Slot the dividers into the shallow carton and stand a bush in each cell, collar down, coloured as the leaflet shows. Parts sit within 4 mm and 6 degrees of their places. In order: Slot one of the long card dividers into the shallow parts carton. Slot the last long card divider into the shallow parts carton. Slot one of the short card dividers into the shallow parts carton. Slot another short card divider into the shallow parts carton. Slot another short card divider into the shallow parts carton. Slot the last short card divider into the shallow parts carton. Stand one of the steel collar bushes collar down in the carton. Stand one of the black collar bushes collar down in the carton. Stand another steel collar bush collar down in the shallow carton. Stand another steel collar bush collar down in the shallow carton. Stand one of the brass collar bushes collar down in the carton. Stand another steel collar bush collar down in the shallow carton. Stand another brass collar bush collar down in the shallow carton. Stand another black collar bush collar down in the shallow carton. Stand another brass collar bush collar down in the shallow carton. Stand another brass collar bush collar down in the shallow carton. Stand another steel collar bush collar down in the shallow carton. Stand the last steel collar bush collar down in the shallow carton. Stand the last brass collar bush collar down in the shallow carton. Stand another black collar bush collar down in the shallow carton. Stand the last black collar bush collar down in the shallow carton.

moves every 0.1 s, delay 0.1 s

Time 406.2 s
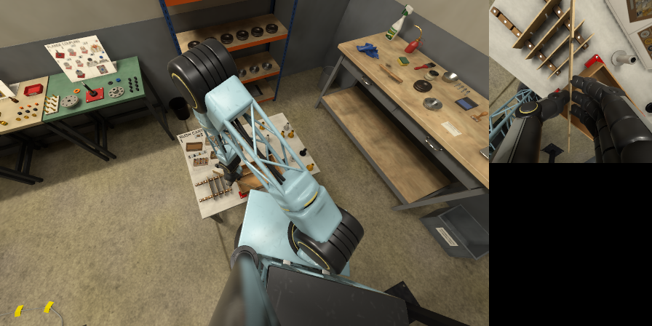C565 R490745342500600506537495593000t500489675i530508678m500509678r470509677e483561333 E513565

R539499509501486499500
R540500509501486499500
R539501509501486499500
R537502509501485500500e510507513
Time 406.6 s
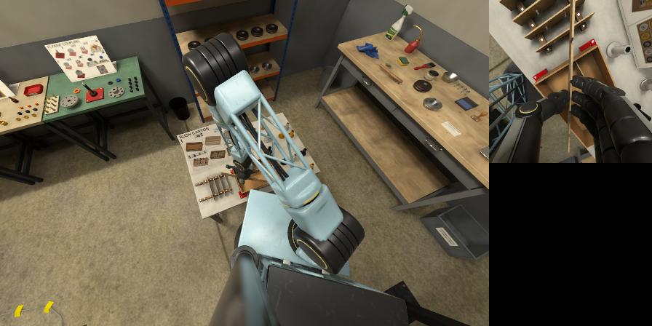C565 R507745346500600507516493598000t500489675i530508678m500509678r470509677e489562340 E513565

R534503508501485500500e507509511
R530504506501485499500
R527504505501485499500
R525504505502485499500
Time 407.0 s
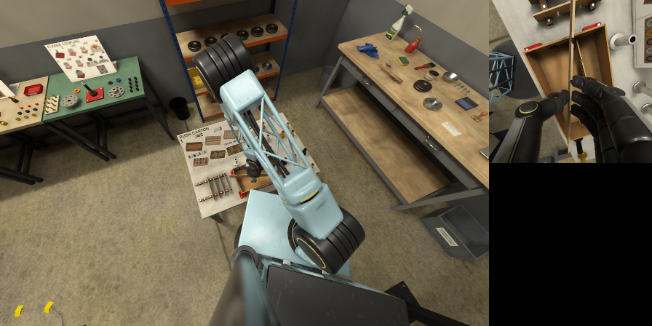C565 R520746349498600508493492599000t500489675i530508678m500509678r470509677e492565344 E513565

R523505505502485499500
R518505504501485499500
R514506503501485499500
R511506502501489500500
